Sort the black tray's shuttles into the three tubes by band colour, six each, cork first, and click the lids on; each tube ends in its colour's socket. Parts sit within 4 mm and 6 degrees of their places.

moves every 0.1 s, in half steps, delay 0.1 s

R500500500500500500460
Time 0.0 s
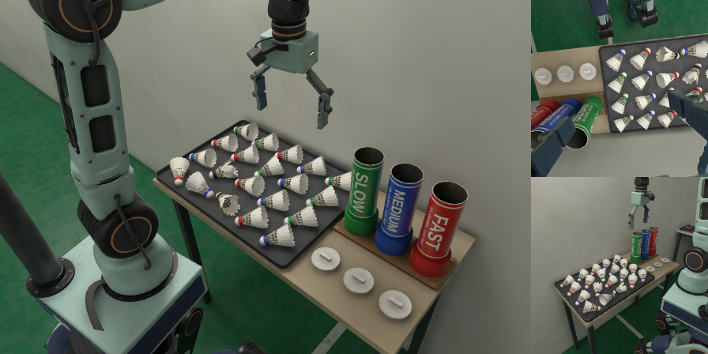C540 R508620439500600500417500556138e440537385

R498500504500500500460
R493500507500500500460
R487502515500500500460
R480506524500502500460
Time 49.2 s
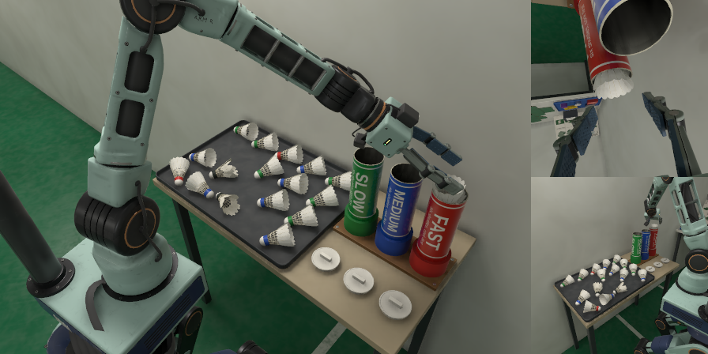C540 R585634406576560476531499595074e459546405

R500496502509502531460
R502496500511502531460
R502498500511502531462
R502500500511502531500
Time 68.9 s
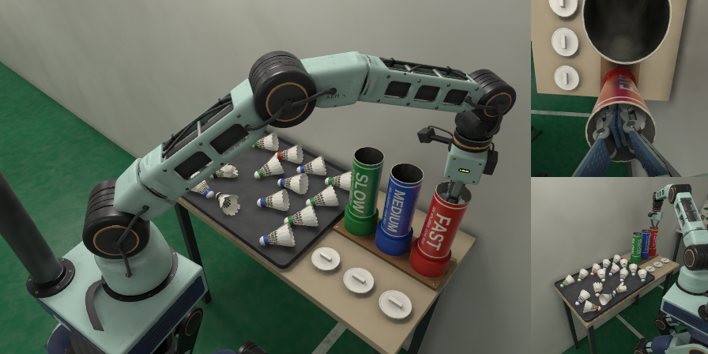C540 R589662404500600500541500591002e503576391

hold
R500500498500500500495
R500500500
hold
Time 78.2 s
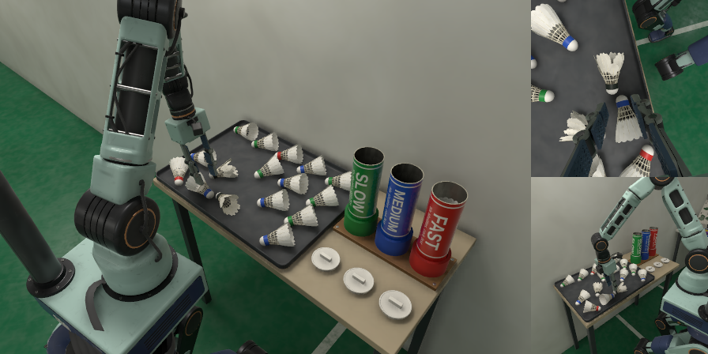C540 R447686473516598485432500427040e452554425

hold
hold
hold
hold
R500504500
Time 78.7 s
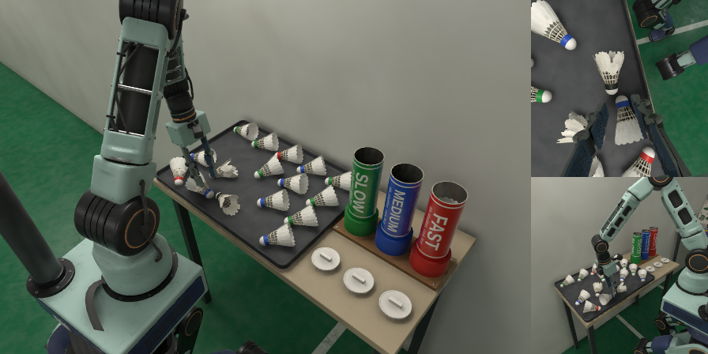C540 R447687473516598486432500427040e452554425

R500508498
R500516498500498502500
R498522498
R500530500
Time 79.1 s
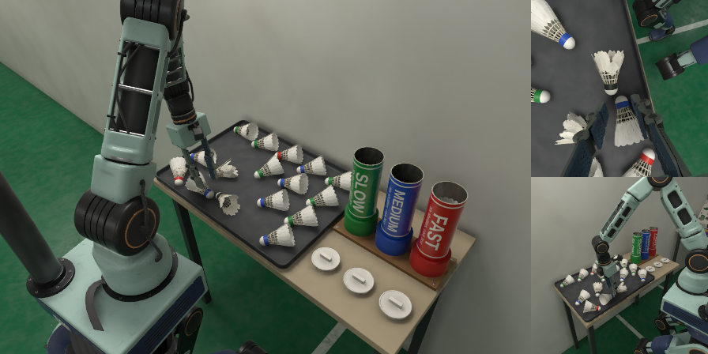C540 R447689473515598486432500426040e453556427

R498534500
R500538500
R500538500
R500532500
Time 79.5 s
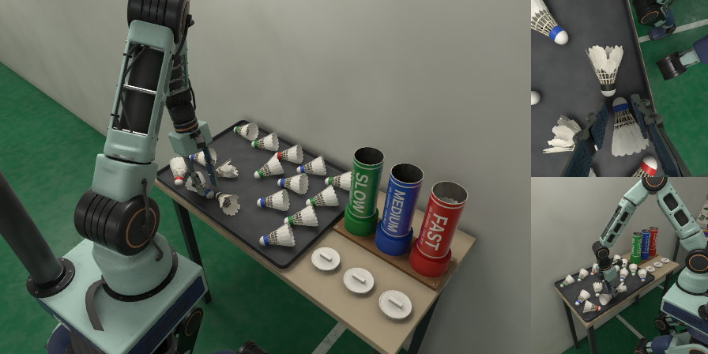C540 R447697473515598486432500426040e453560432

R500524500
R500516498
R500510500
hold
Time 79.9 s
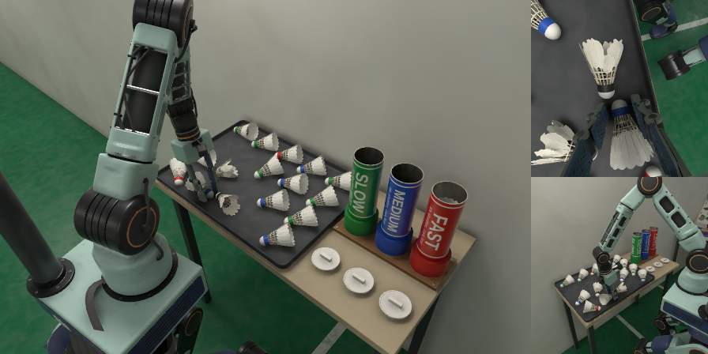C540 R447702473515598486432500426040e453562435

hold
R500500500500500500481
hold
hold
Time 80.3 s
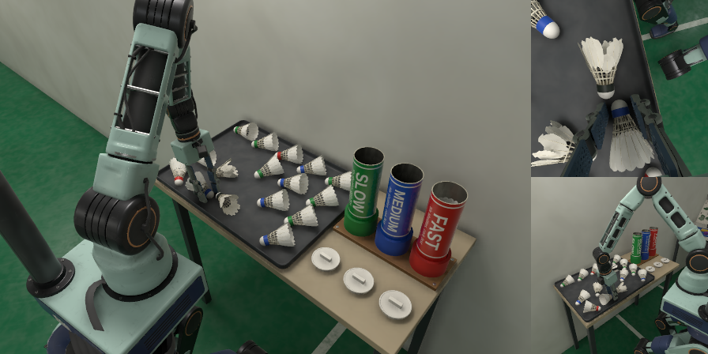C540 R447702473515598486432500426033e453562435

hold
hold
hold
Re490496499
Re466490501
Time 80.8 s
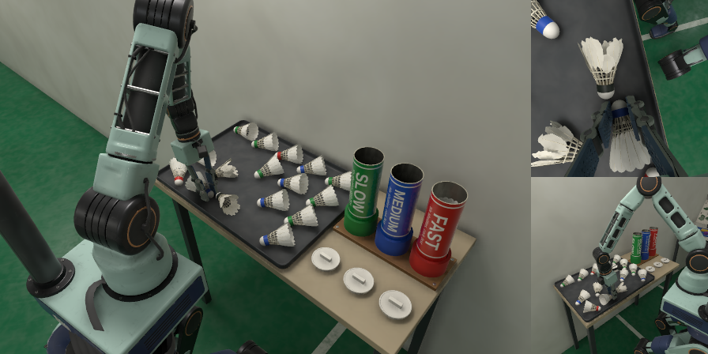C540 R447702473515598486432500426025e453562435

Re450488504
Re445488505
Re443490505
R500500500e446494503
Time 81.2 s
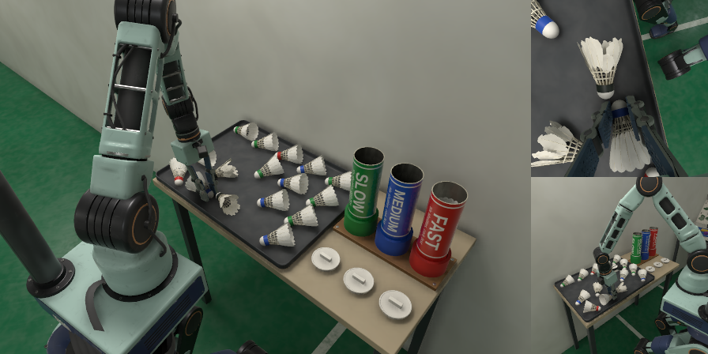C540 R447702473515598486432500426025e441560436

Re448496502
Re448498504
Re450500504
R500496500e460500501
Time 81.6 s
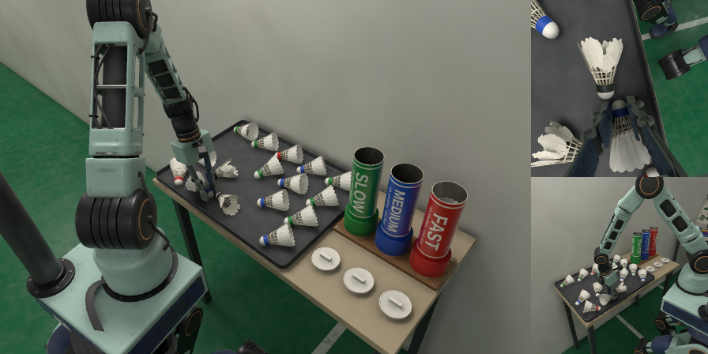C540 R447702473515598486432500426025e430559436

R500492500
R500482500
R502470500
R502456500
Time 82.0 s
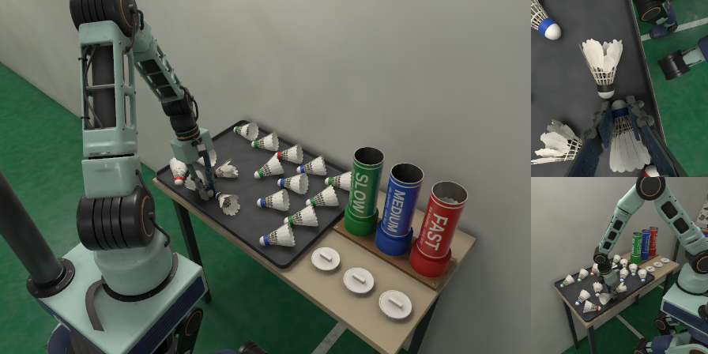C540 R447699473515598486433500426025e428557434

R500444498
R502428498502502498500
R506418497504506496500
R515412493506514495500
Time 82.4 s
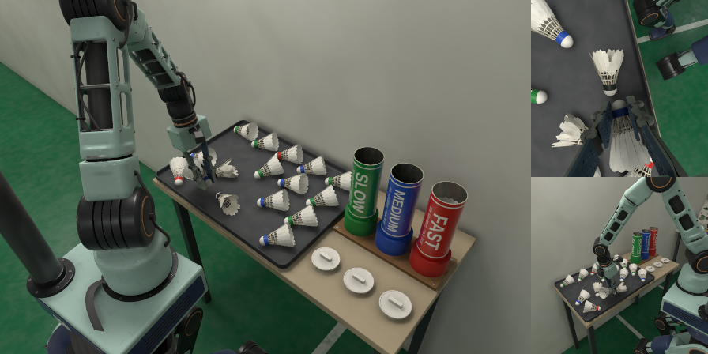C540 R448686473516598487432502427025e429549423

R525408492513522491500
R533414489517526489500
R540422483519528488500
R542438483517530487500
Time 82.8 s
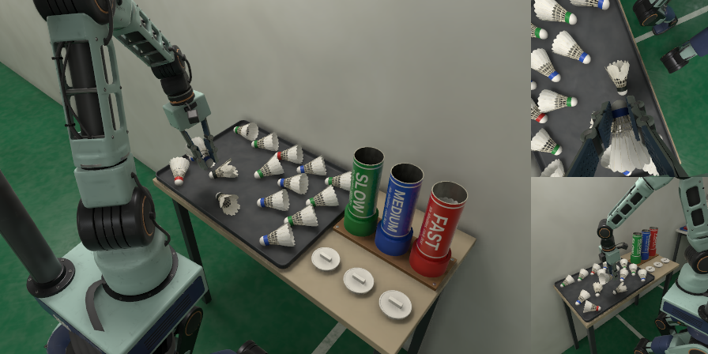C540 R453666470521598495421514440025e429541405

R542444483519530488500
R544450484519530488500
R546456484519528488500
R546460482519530488500
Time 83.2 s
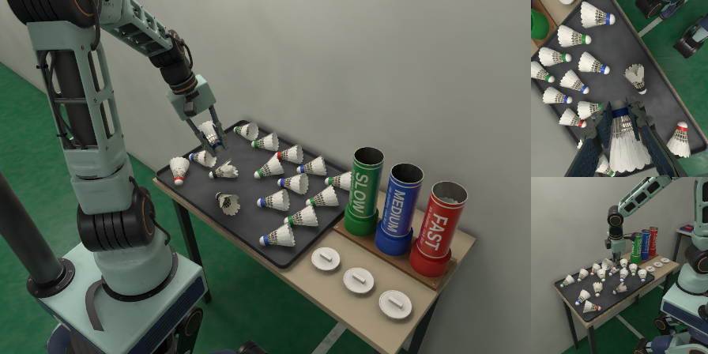C540 R463655467529596504412528462025e430537391

R544464482519530488500
R544468482519528488500
R544470484519528486500
R544470484519530486500
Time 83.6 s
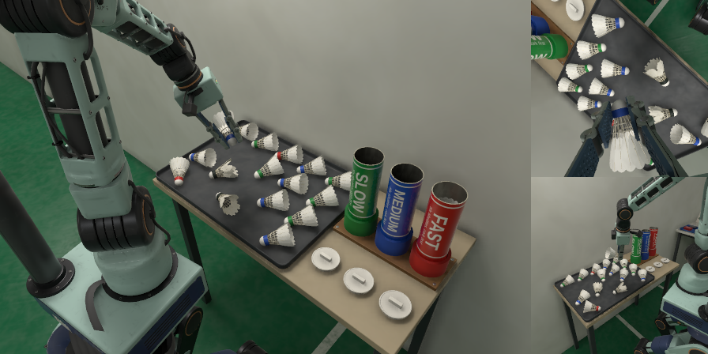C540 R472647463539592511409540486025e432536381

R546472482519530488500
R548476480519530488500
R546478482519528488500
R544478484519528488500
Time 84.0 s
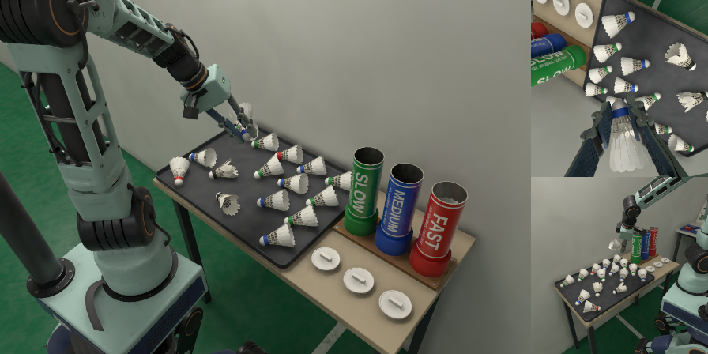C540 R482641459550586514413548513025e432536375

R546478482519530488500
R500500500500500500500
hold
hold
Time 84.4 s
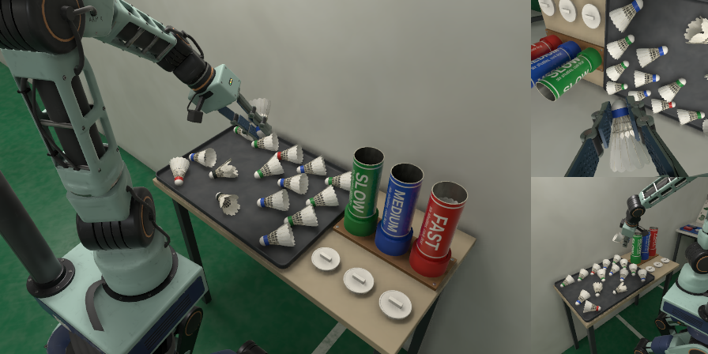C540 R486639457554583515416550523025e432536373

hold
hold
hold
R504500504
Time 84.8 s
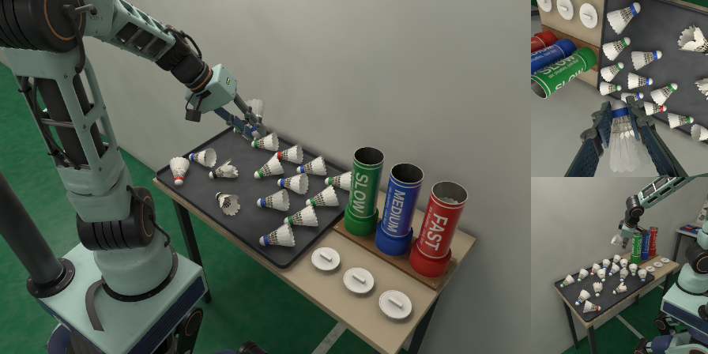C540 R486640457553583515416550522025e432536373

R507500509
R513500515
R518500522
R530498531
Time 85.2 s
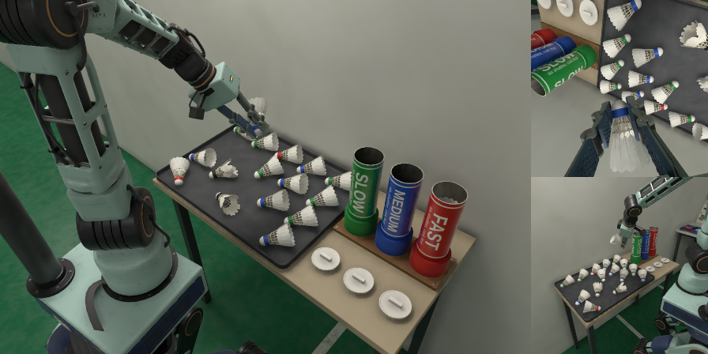C540 R488640460553583514416550522025e432536377

R541496538
R553494537
R565492534502502498500
R574488526508508495500
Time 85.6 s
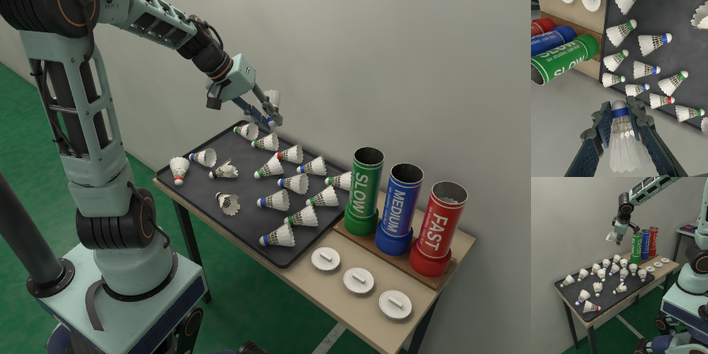C540 R499638468553583514416550523025e433537388

R581484515513516491500
R574484500517520489500
R565484491517524489500
R557486485517526489500
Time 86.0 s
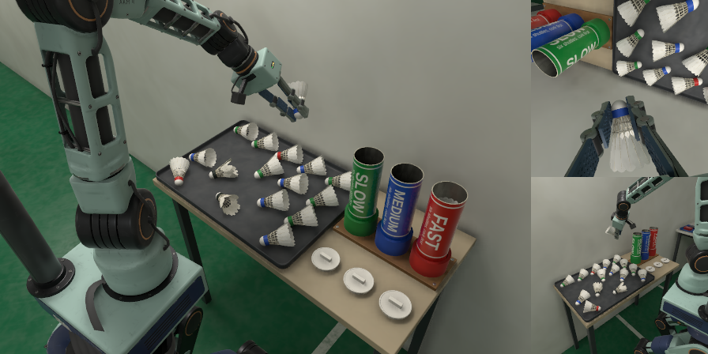C540 R516635469560578514424551540025e435538393

R550488480517524489500
R546490478517524487500
R544490478517524487500
R540492479517524489500
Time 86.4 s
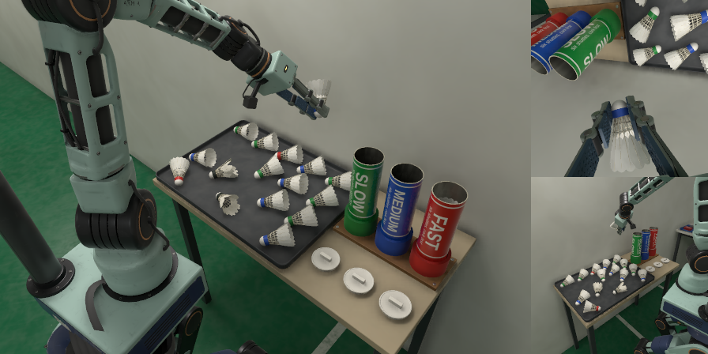C540 R526633465569571512437551559025e435538394

R538492477517526491500
R536490475517526489500
R536490475515524489500
R534494473515524489500
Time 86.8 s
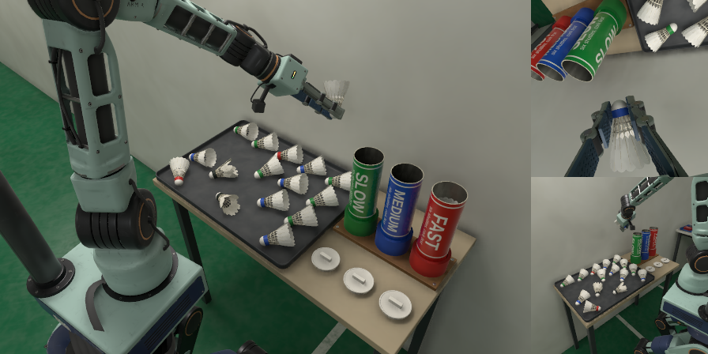C540 R534631460576565507453546576025e436539396

R534494473517524489500
R532494473517524489500
R531494470517526489500
R531496470515526489500
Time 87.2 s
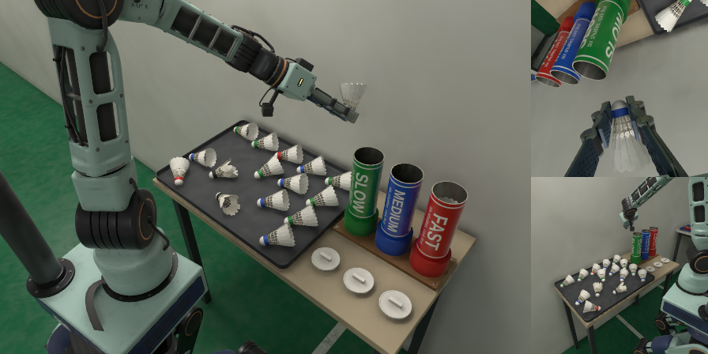C540 R541630454581559500472538588025e436539399

R531496468517524489500
R531496466517524489500e498506522
R531496464517526489500
R529498468515524489500
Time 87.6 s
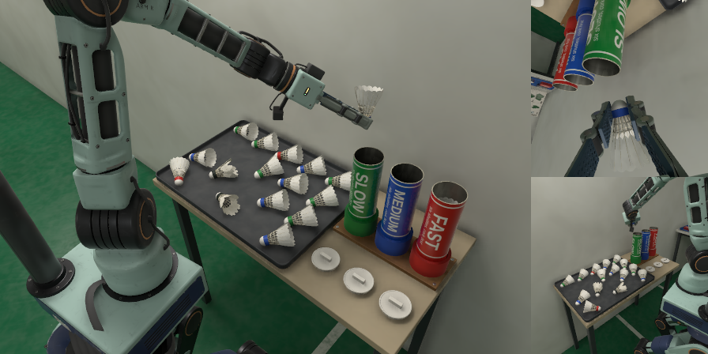C540 R548629447585553492492528596025e436541404

R531500462515524489500
R533500461517524489500
R533500461517524489500
R532504457517524489500
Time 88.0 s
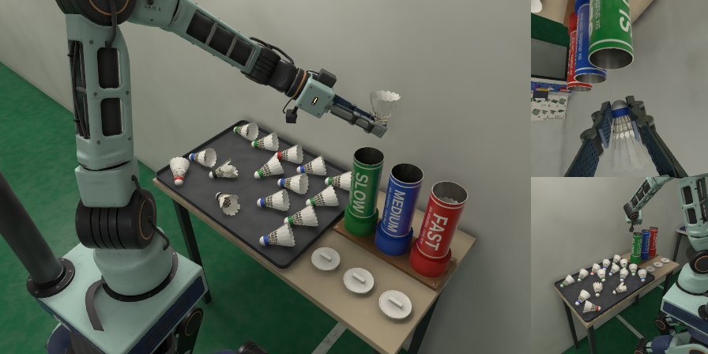C540 R555629438586548482511516598025e438543410

R534508453517524491500
R536516449515524491500
R536524451513520491500
R532532459509514493500
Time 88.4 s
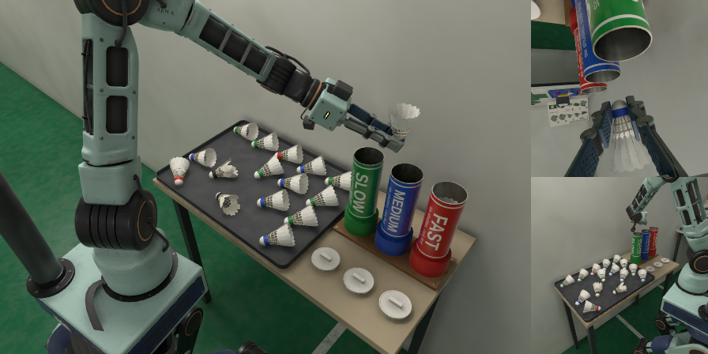C540 R563632428585544473529503596025e442547416

R523538466506510497500
R513536483
R507532491
R502524498
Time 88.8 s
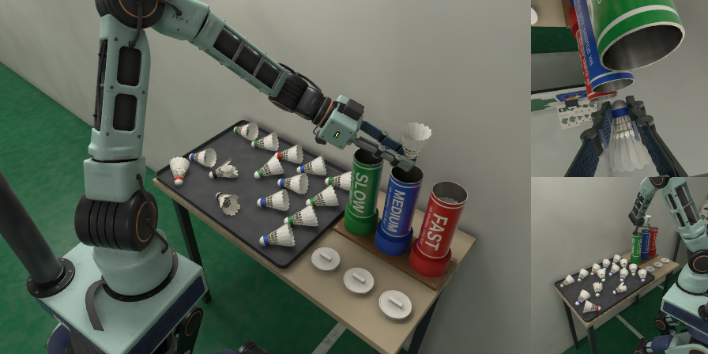C540 R567640423585544470533500594025e445551423

R498514500
R498506500
hold
hold
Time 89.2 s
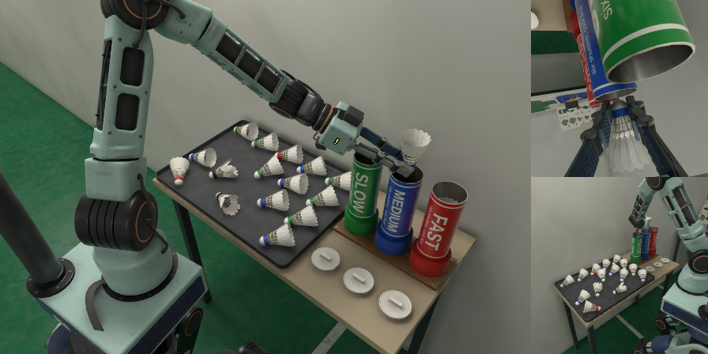C540 R567642423585544470533500594025e445552424

R500500500500500500540
R500500500500500500540
R500500500500500500540
R500500500500500500540
